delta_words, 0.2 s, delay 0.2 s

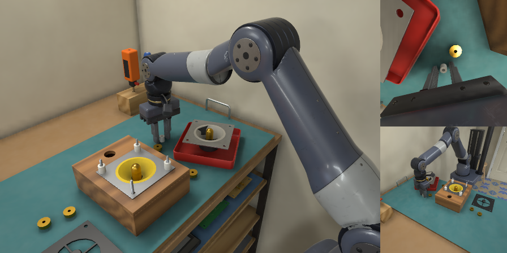R -86 484 715, 0 100 -1, -79 0 -61, 29. Camera 511, 0 53 85, 100 0 0

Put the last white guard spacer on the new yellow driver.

R right 0 close 29
